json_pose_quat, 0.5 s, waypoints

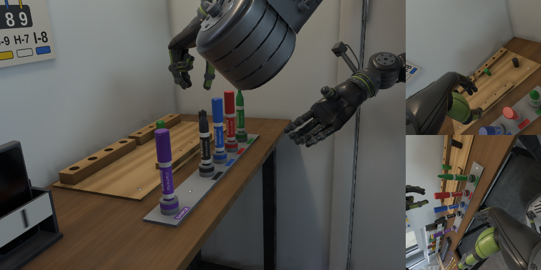R 233 114 843, -6 100 8, 61 10 -79, 96, tips 15 -12 123, 21 106 124, 4 106 125, -13 107 122, -28 104 102. L 423 238 909, 1 -1 -100, -97 -22 -1, 36, tips 15 -21 125, 23 -72 125, 7 -72 125, -10 -40 66, -21 -39 60. Camera -161 775 1045, 70 -65 -30, -70 -71 -6
{"right": {"position": [0.233, 0.114, 0.843], "rotation": [0.701, -0.636, -0.239, -0.217], "gripper": 0.096, "thumb": [0.015, -0.012, 0.123], "index": [0.021, 0.106, 0.124], "middle": [0.004, 0.106, 0.125], "ring": [-0.013, 0.107, 0.122], "little": [-0.028, 0.104, 0.102]}, "left": {"position": [0.423, 0.238, 0.909], "rotation": [0.000, 0.782, -0.623, 0.004], "gripper": 0.036, "thumb": [0.015, -0.021, 0.125], "index": [0.023, -0.072, 0.125], "middle": [0.007, -0.072, 0.125], "ring": [-0.010, -0.040, 0.066], "little": [-0.021, -0.039, 0.060]}}

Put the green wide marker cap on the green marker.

{"left": {"position": [0.537, 0.226, 0.886], "rotation": [0.001, 0.779, -0.627, 0.004], "gripper": 0.037, "thumb": [0.015, -0.021, 0.124], "index": [0.023, -0.073, 0.125], "ring": [-0.010, -0.041, 0.066]}}
